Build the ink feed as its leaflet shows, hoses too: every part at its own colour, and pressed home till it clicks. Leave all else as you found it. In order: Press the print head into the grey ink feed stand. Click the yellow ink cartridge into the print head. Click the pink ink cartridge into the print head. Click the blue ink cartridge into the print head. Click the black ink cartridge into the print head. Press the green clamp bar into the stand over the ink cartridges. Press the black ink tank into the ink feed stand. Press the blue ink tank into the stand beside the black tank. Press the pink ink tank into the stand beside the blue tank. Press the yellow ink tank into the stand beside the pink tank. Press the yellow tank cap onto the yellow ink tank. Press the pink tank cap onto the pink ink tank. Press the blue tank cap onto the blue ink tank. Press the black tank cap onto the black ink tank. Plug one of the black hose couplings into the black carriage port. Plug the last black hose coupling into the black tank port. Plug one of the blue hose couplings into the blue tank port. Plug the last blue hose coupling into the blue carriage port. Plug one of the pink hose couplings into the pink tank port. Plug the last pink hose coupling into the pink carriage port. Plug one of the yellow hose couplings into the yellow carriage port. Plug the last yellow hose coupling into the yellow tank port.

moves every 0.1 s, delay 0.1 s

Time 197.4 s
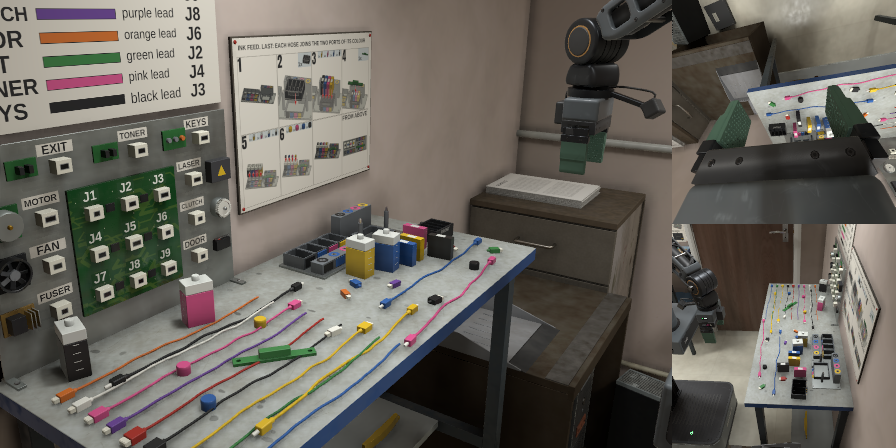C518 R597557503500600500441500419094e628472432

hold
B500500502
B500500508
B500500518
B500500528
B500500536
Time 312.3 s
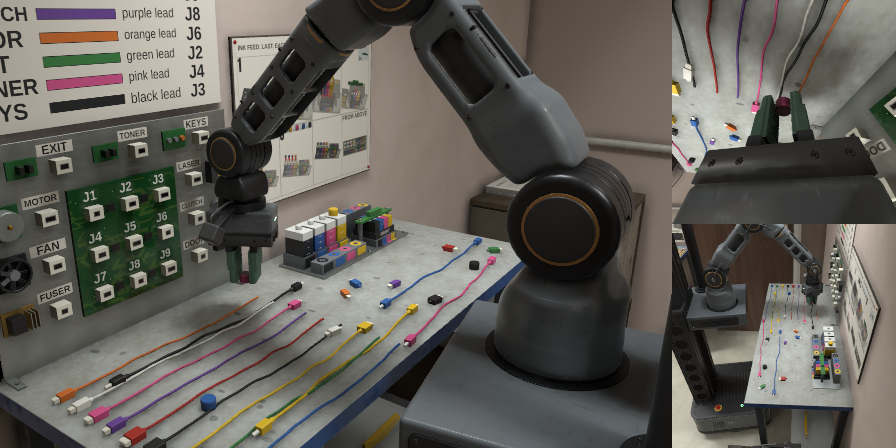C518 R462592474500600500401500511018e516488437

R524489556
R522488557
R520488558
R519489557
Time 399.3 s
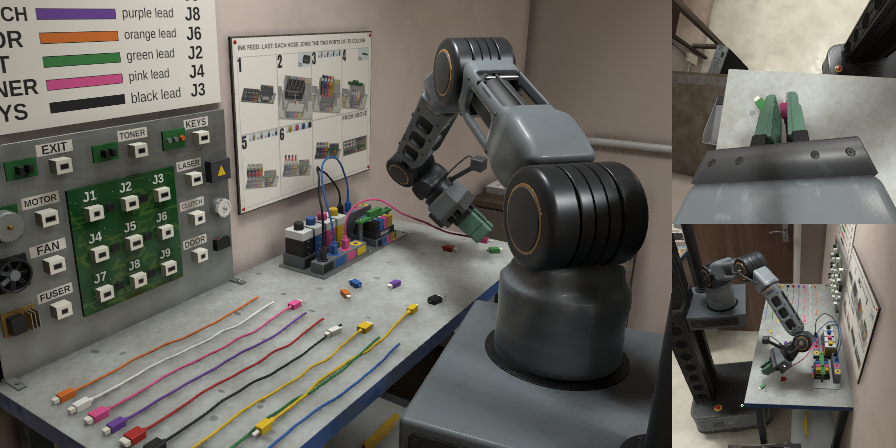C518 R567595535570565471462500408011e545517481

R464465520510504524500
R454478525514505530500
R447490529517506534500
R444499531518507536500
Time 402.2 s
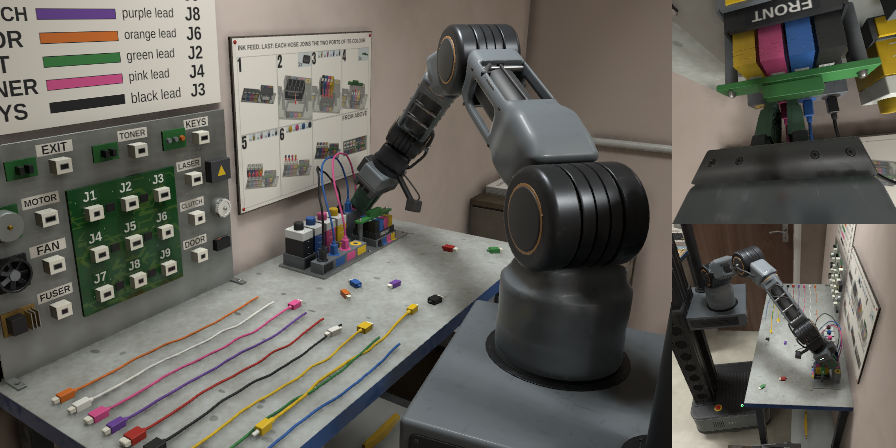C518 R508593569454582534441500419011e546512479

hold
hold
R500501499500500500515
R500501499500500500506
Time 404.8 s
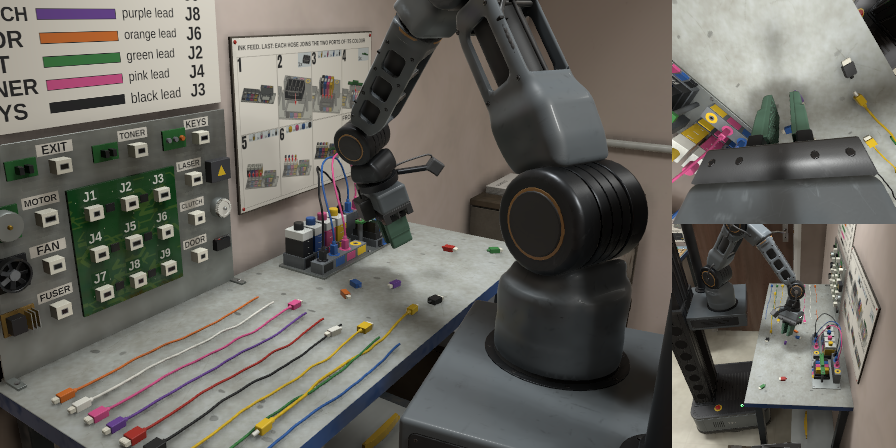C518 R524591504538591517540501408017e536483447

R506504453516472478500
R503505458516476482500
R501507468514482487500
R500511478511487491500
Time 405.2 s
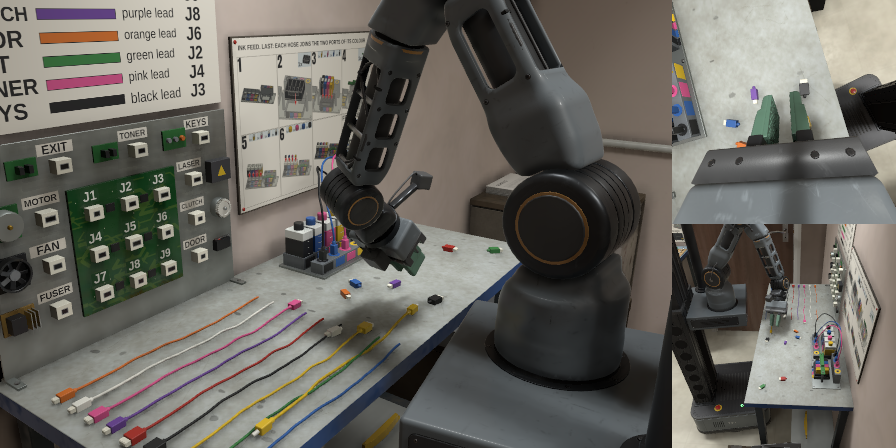C518 R526593483550567555574500433017e527481436

R502516487506492495500
R503520492503495498500
R503515496
R501507498
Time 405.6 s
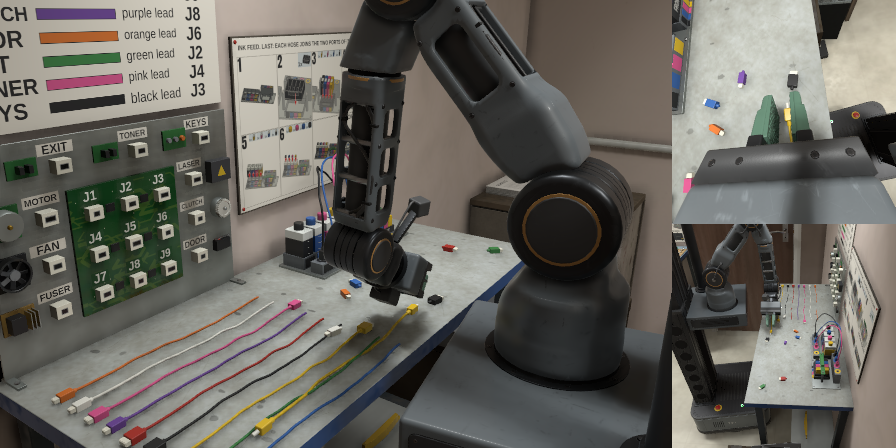C518 R527599477546556569583500444017e516488435

R500502500
hold
hold
hold
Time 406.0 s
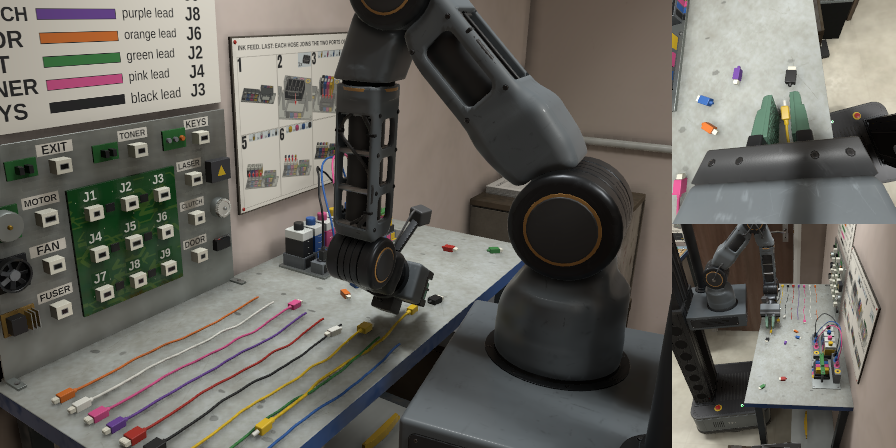C518 R527601476546556569583500444017e514489436

R499509500500501499505
R498517501500502499500
R498514501
hold
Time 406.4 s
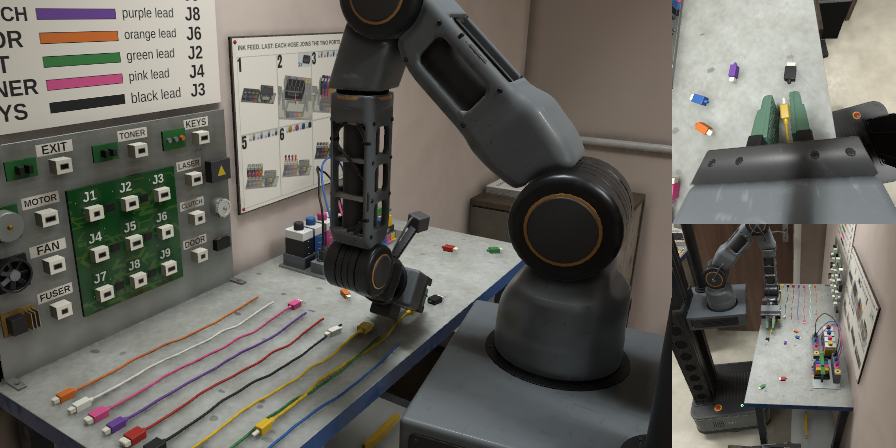C518 R526605477548556568582500443018e511493438

hold
hold
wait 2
R500500500500500500478
hold
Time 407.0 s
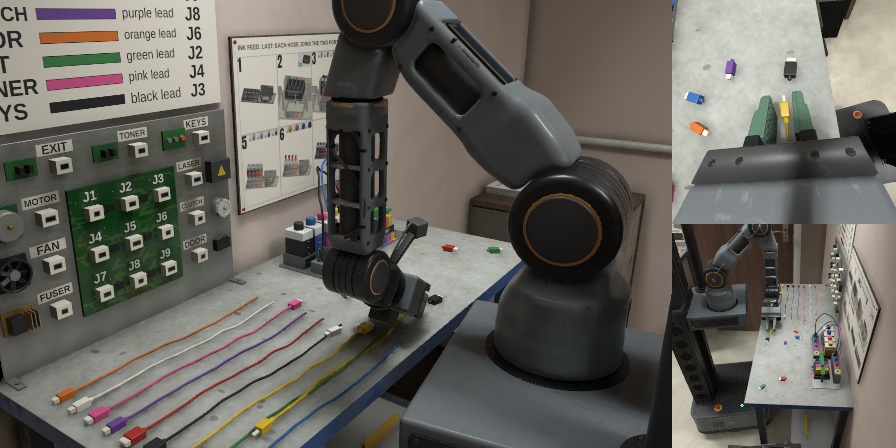C518 R526606477548556568582500443022e510494438

hold
hold
hold
hold
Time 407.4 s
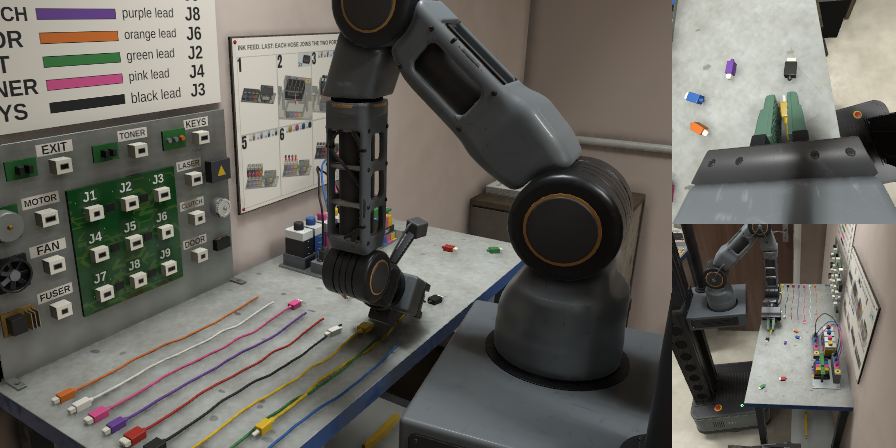C518 R526606477548556568582500443011e510494438

R498492498
R495478495499500501500
R491464493498500502500
R488456494496501502500
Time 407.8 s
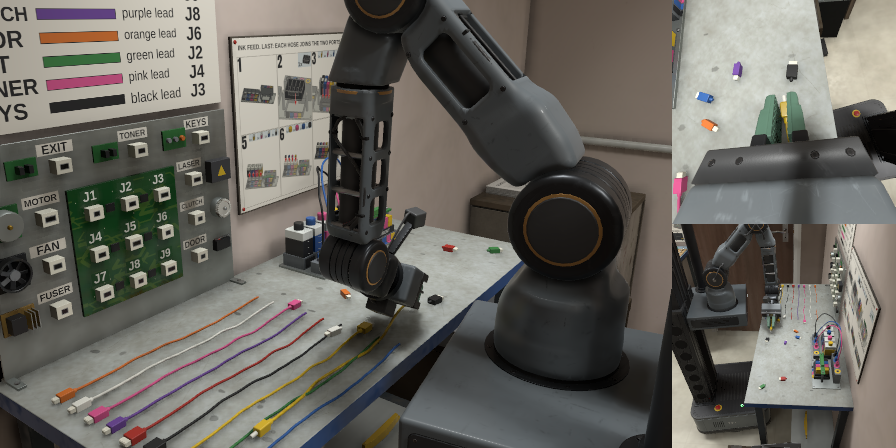C518 R525600475547557567582500443011e513490436

R490453497494501502500
R496450499492502503500
R507453502491504503500
R518461506491506503500
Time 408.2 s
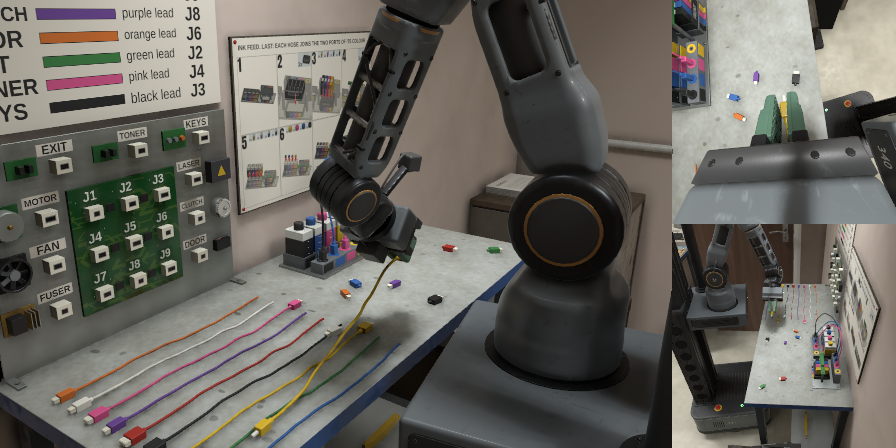C518 R522579474546565561581498441011e534475424

R529473512491507503500
R540484518491508504500
R547492523493508507500
R550495529495507511500
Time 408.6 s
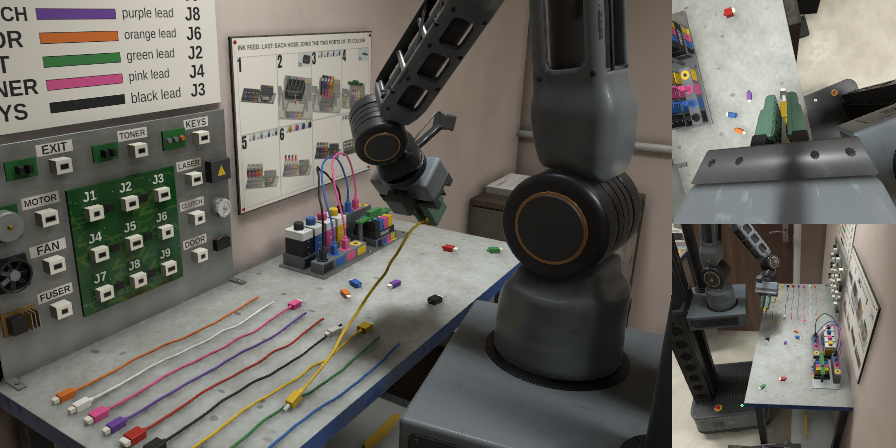C518 R536569480547575546575494434011e552470416

R545497531497505514500
R537499532500503516500
R525500531503501519500
R514500528504500521500
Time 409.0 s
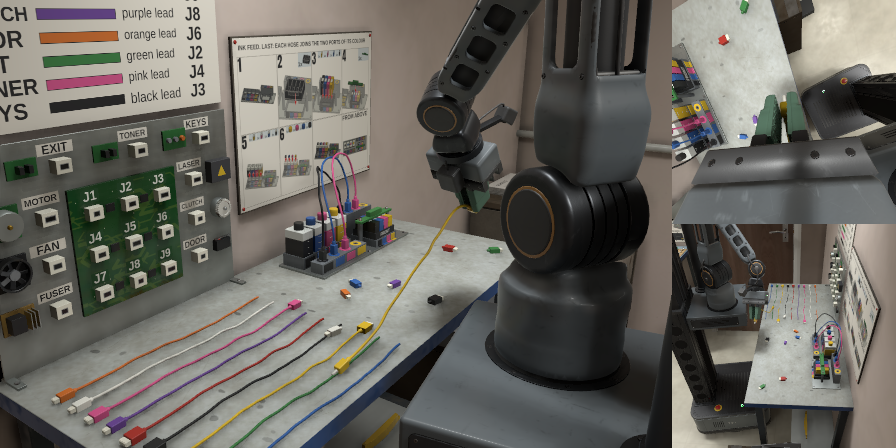C518 R553569492532586541570508429011e558470412

R505501526504501522500
R498502529503501520500
R495502531502501519500
R493501534501502519500
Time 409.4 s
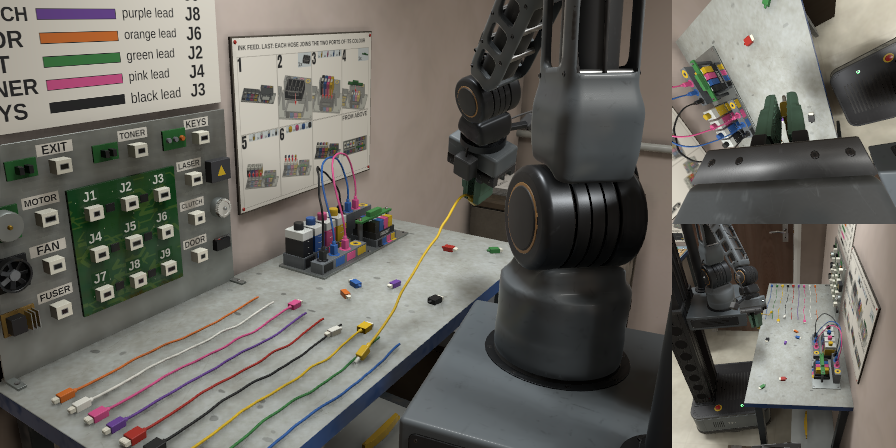C518 R555569504506589545563532429011e558470416

R493501535500503519500
R492502537499504519500
R493502542497506521500
R494501549495509524500
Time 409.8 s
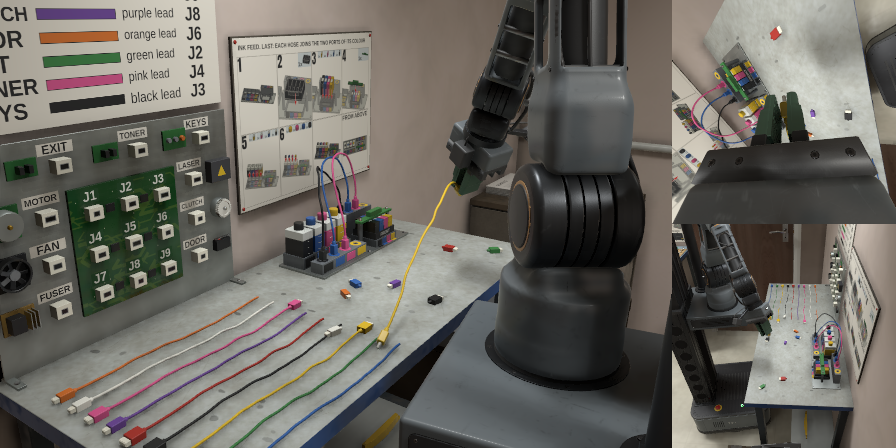C518 R552570519483588544548547426011e559472429

R497501547495510522500
R499502536496509516500
R500501521497506509500
R500501510498503504500
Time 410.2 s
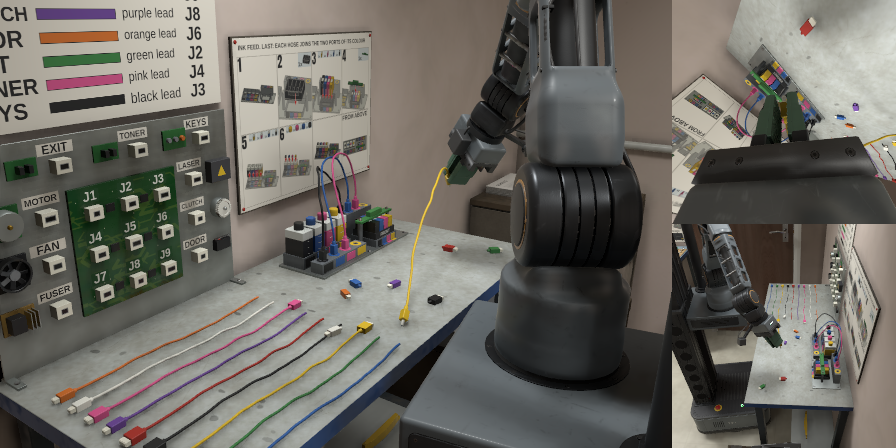C518 R551570537466584542524552418011e562478446

R500501503499501502500
hold
hold
hold
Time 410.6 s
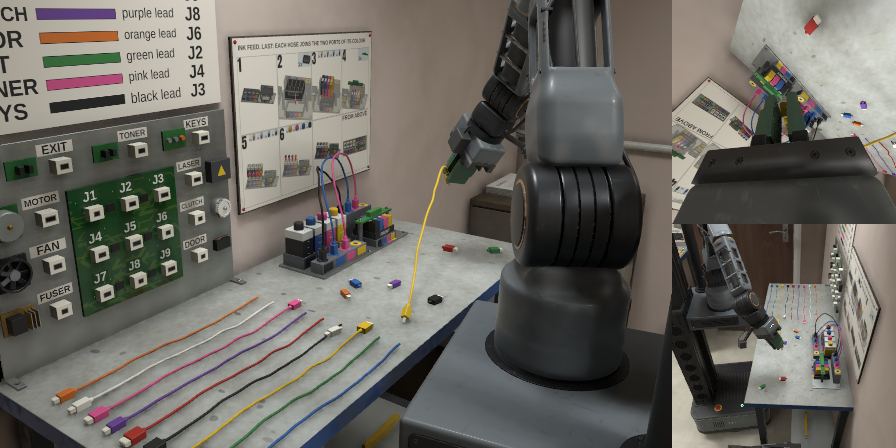C518 R551570538464583542521551417011e563480448

hold
R499500502
R499501511498503503500
R498502522497506507500
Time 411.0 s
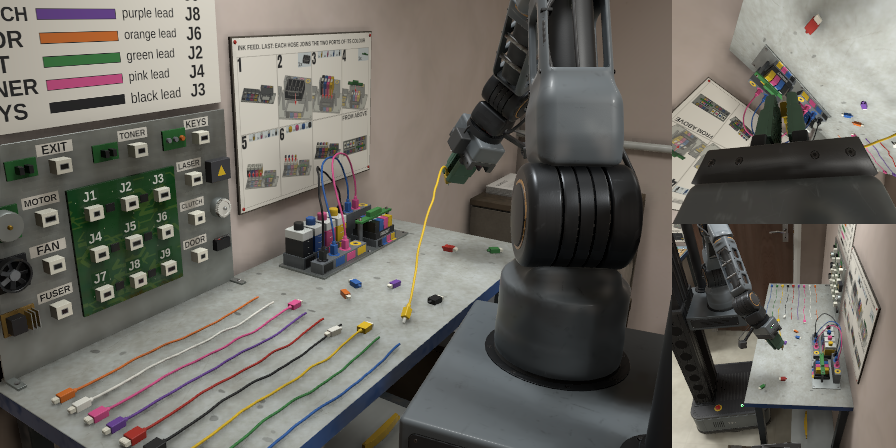C518 R551570539464583542521551417011e563480449

R497502532496508509500
R496501536495510510500
R499500538493512510500
R503500539493514511500
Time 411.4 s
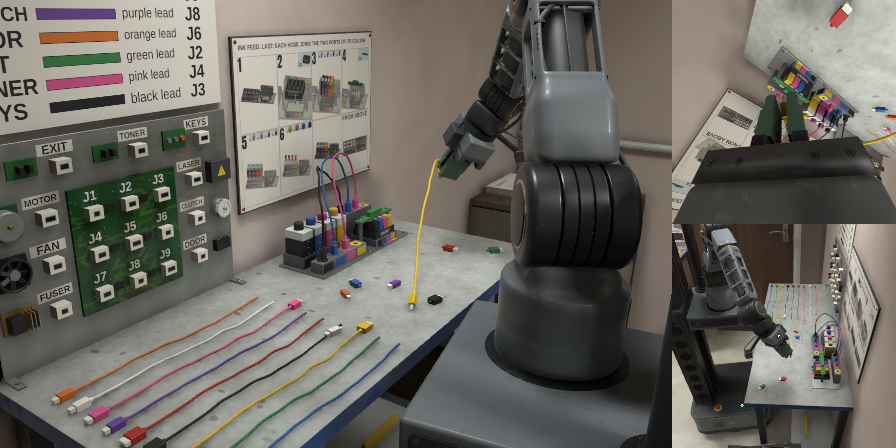C518 R550571552458581541503546411011e564486458

R504500542492515512500
R502501545491516512500
R495503542491516511500
R486504535492515511500
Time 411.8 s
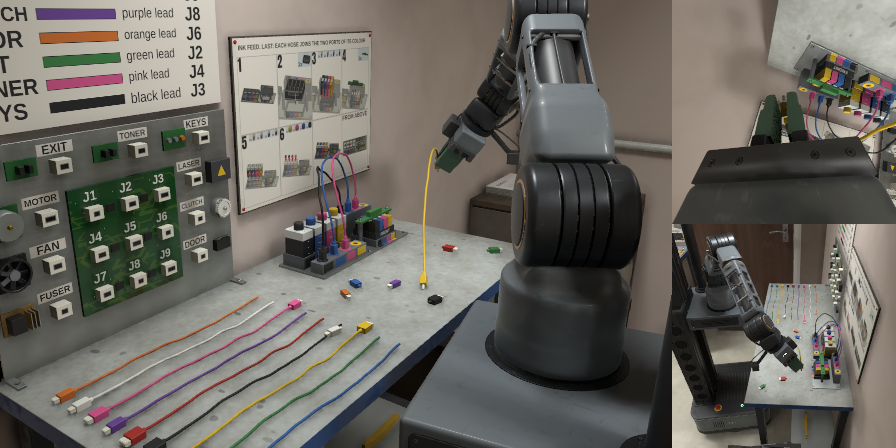C518 R551571571454579540477533408011e565498471

R474504521492514510500
R464505508491514509500
R455506498490513507500
R450508492490511505500
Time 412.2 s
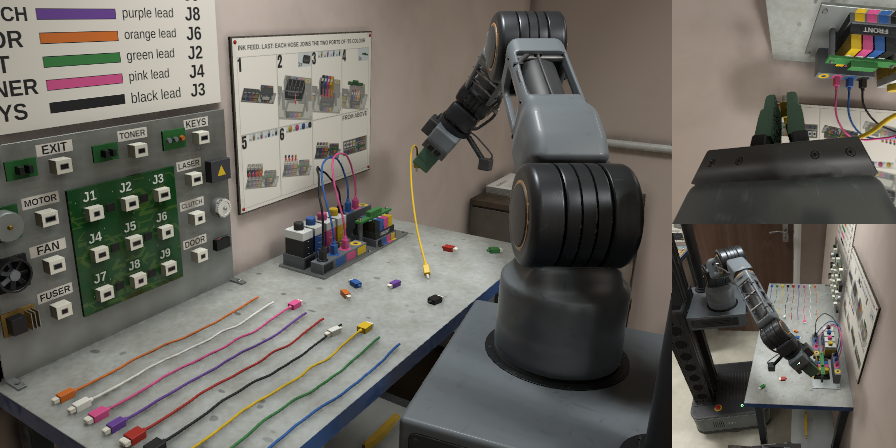C518 R539574578451578540454516413011e562508478

R451510492491509503500
R454513493491507501500
R462518495493505500500
R470523496495503499500
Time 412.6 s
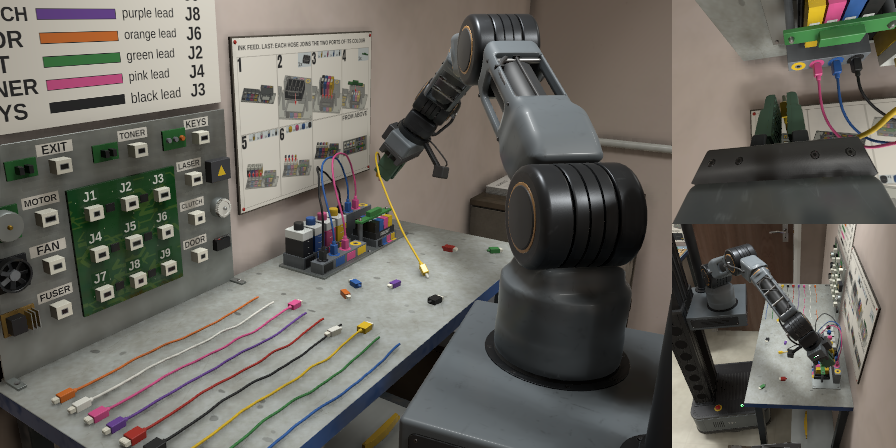C518 R519579575453581535443503418011e552509478

R483524497
R493523499499501500500
R499516500
R500509500
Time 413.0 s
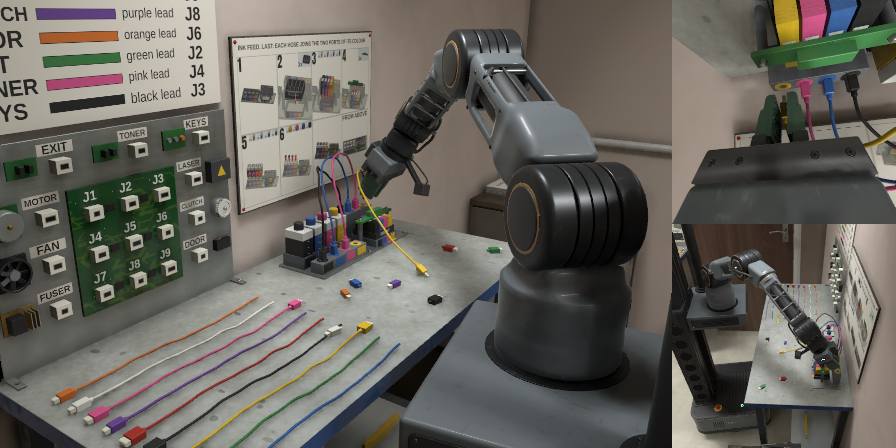C518 R513588574455583533441500419011e548514480

hold
hold
hold
hold
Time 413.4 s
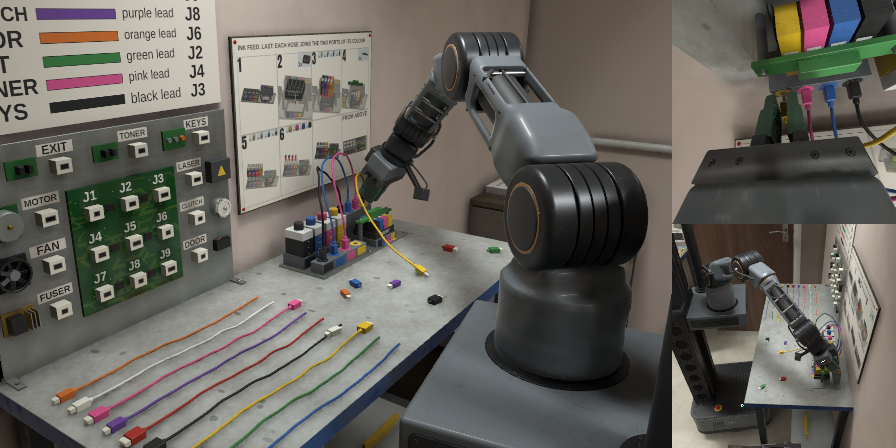C518 R513590574455583533441500419011e548515481

hold
hold
hold
R500501500
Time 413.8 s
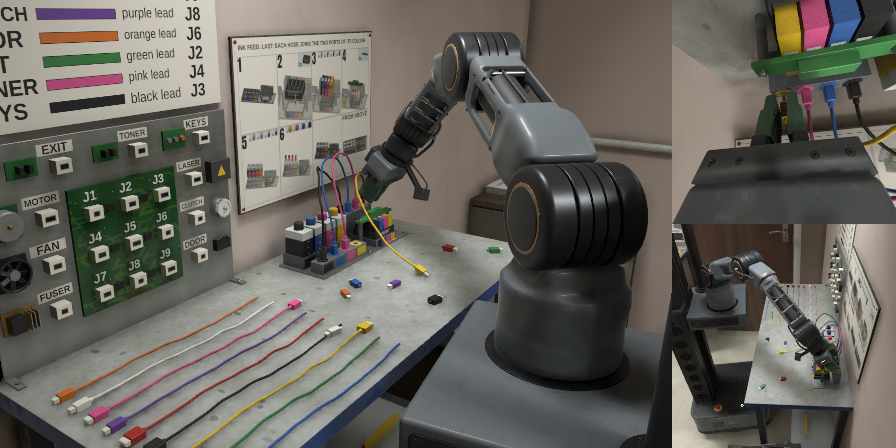C518 R513590574455583533441500419011e548515481

R499503500
R499506501
R499508501
R500511500
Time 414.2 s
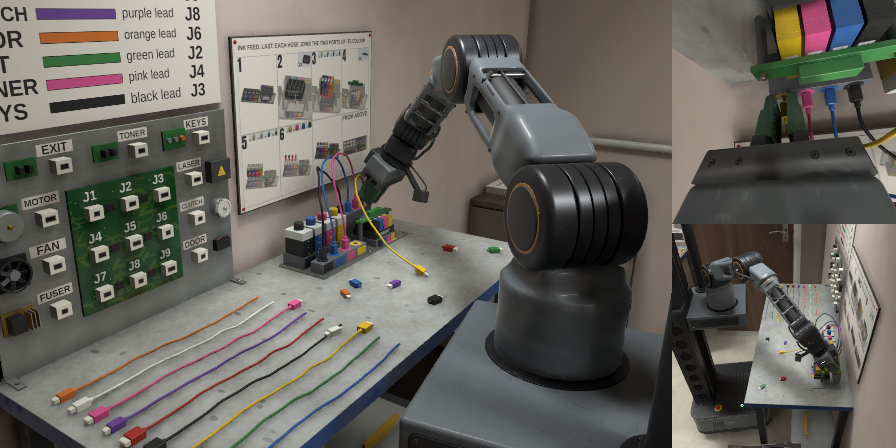C518 R513591574455583533441500419011e548516481

R499514499
R499513499
hold
R500505499
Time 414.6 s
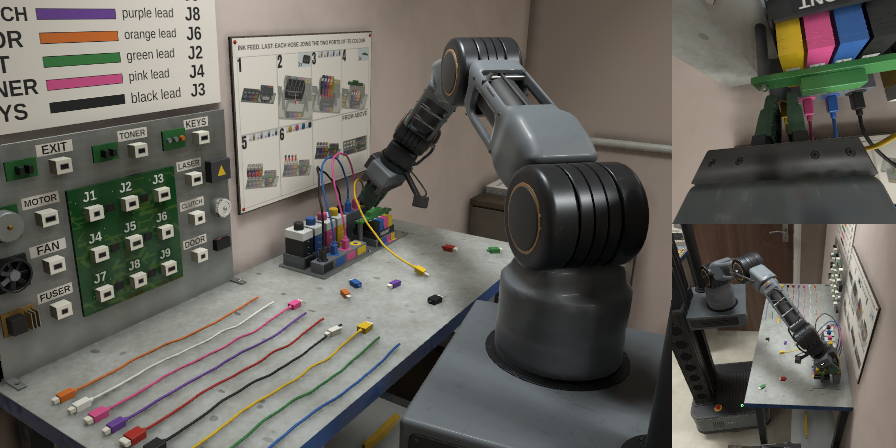C518 R513593575454582534441501419011e548517481

R500502499
R500501499
hold
hold
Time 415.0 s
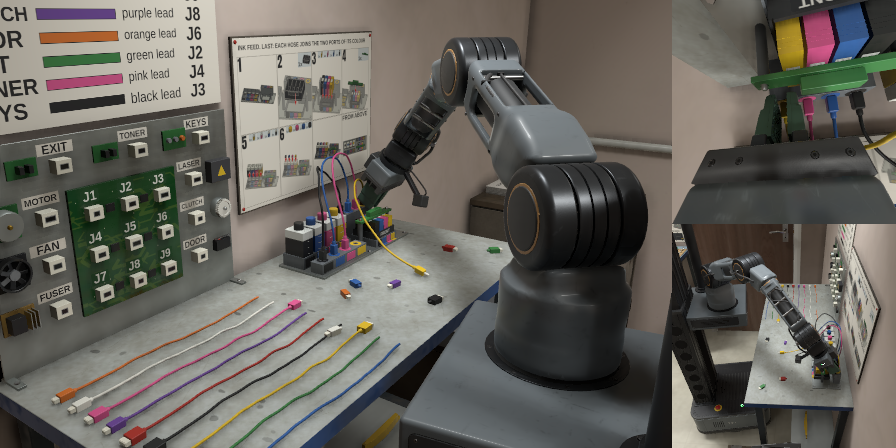C518 R513593575455582534441500419011e548517481

hold
hold
R500501499499499500514
R500501499499499500506
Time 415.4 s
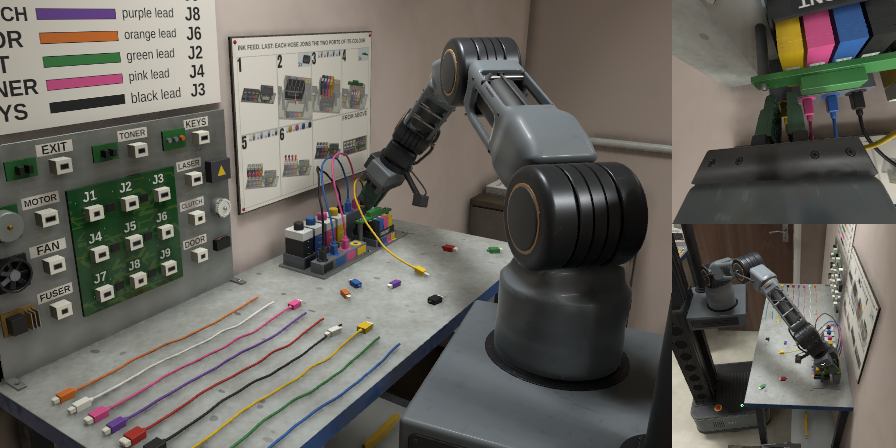C518 R513593575455582534441500419011e547517481

hold
hold
hold
hold
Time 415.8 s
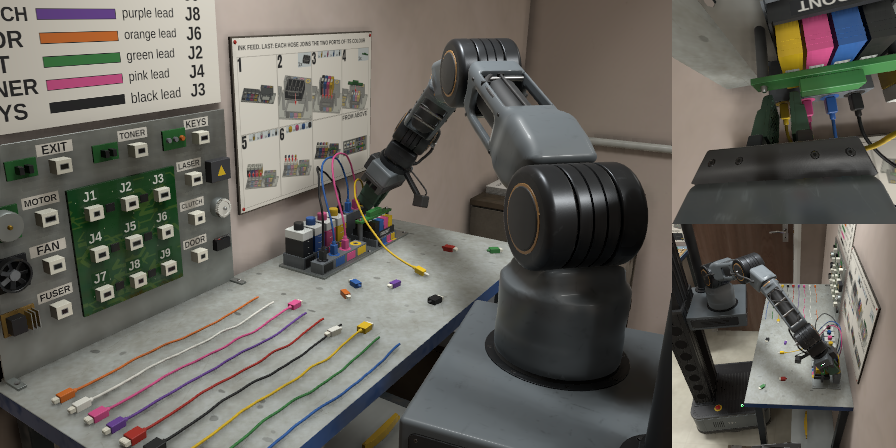C518 R513593574454583533442500419017e548517482

hold
hold
R505489496
R511479491499501499500
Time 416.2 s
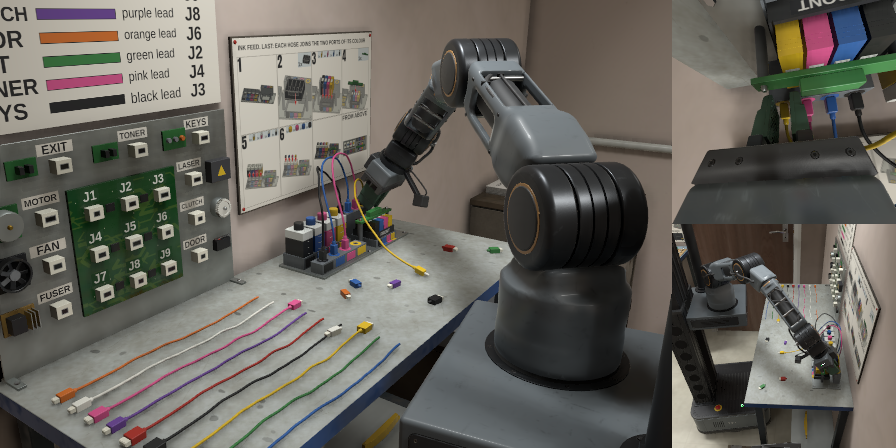C518 R513593574454583532442500419017e548517482

R517476479496501493500
R519483466490501486500
R519489453484501479500
R521493445480502474500
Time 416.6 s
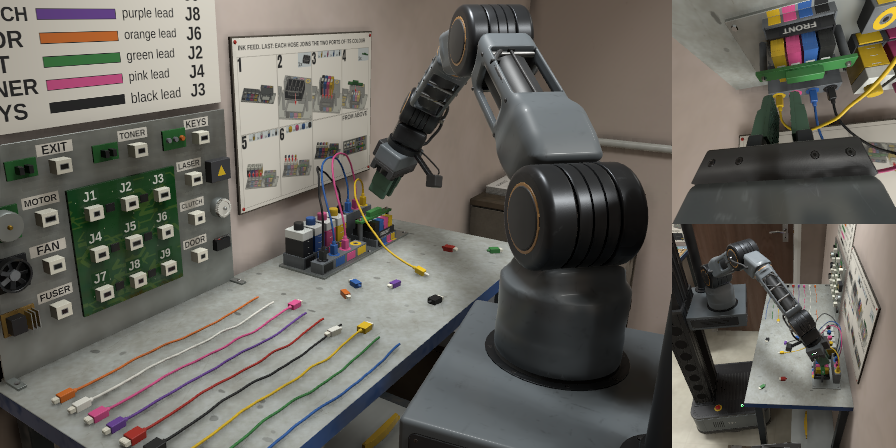C518 R520585563466591525441500420017e549506476

R520496448479502473500
R516498458482502476500
R511500470486501481500
R508500477489501486500
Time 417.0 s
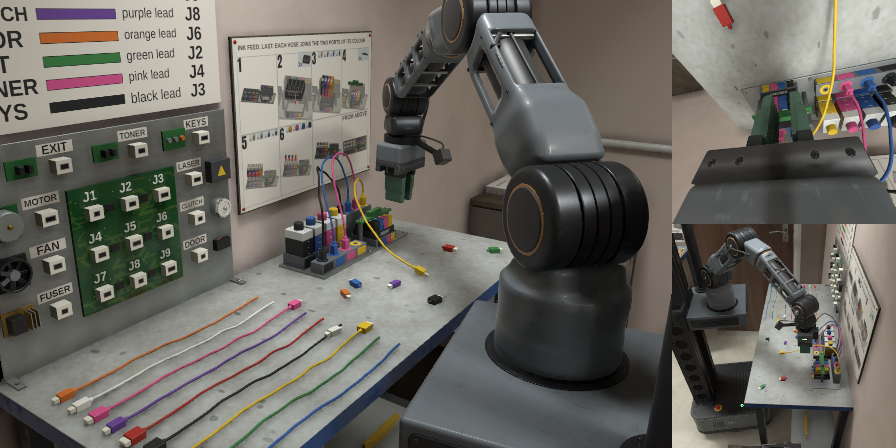C518 R527583544500600500438500421017e545498469

R508502476489501486500
R510503469486501483500
R513505458482501478500
R515507449479502474500
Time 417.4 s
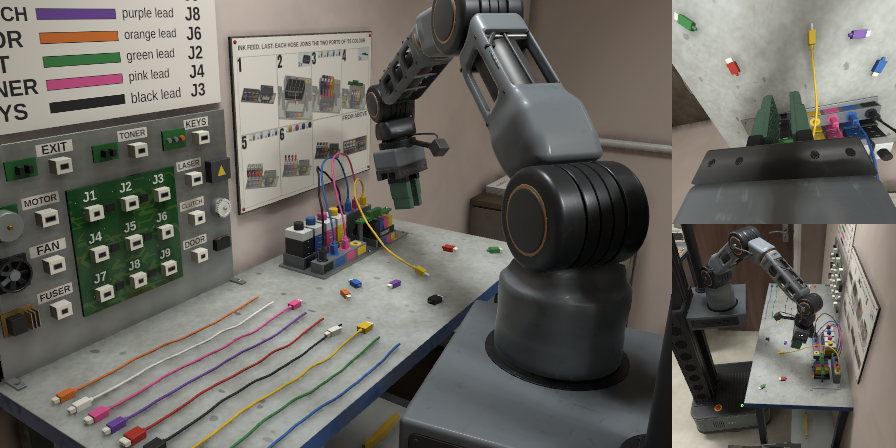C518 R531584532522596482437500422017e542498468

R513518452479502474500
R510529461481502478500
R506534476488501486500
R502530489495500494500
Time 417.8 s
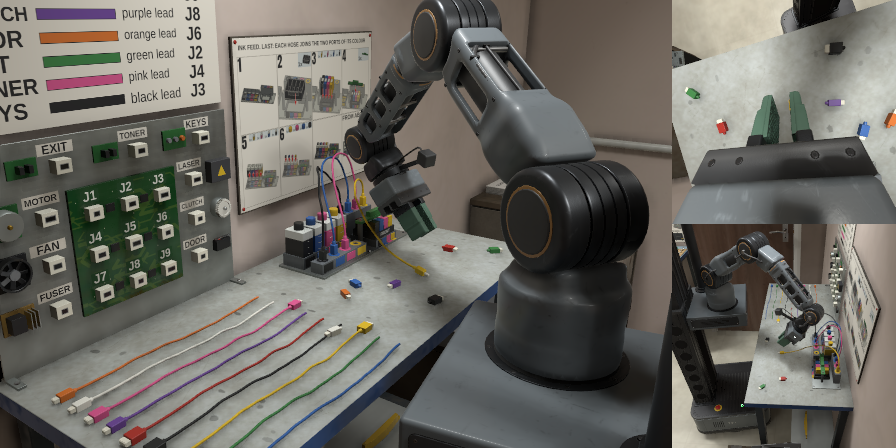C518 R536592514550575456435500424017e536504471

R500519497
R500509500
hold
R500501500
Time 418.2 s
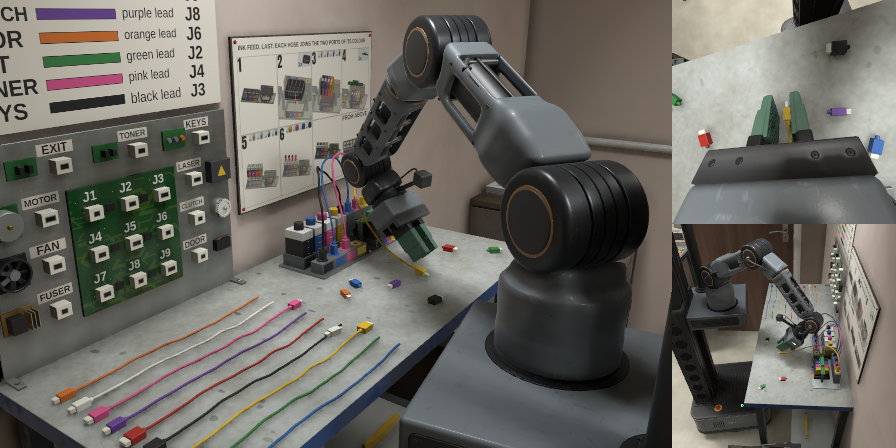C518 R536599512552572455435500424017e534509474

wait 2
R500499500500500500510
R500500500
R499506500499501500500
R498512500499501499500
R498514501499501499500
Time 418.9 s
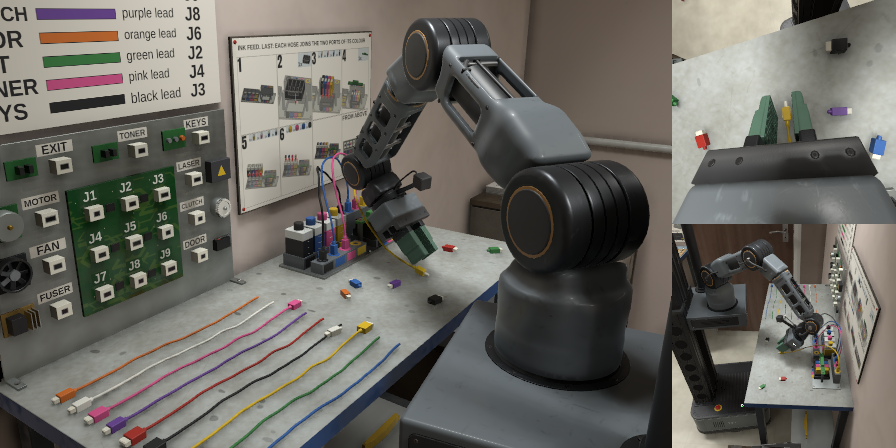C518 R536601512552572454434499425025e534510474

R498513501
R498508501500501500500
R499504500
hold
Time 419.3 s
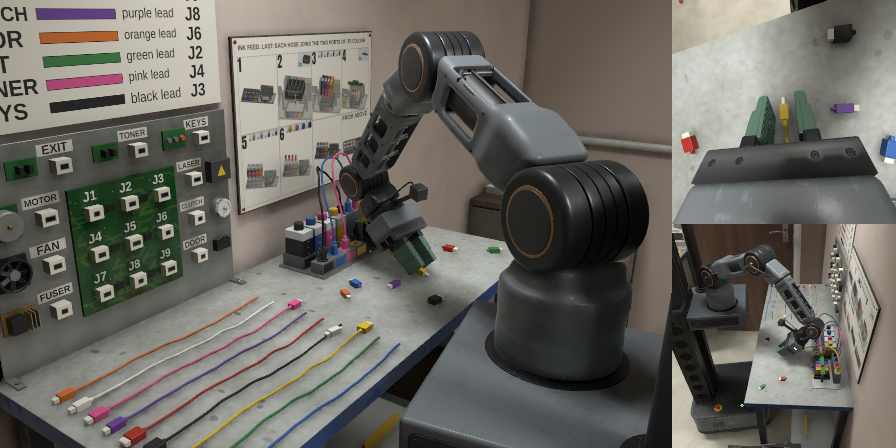C518 R535606513552571453433500425027e533515476

hold
R500500500500500500473
hold
hold
hold
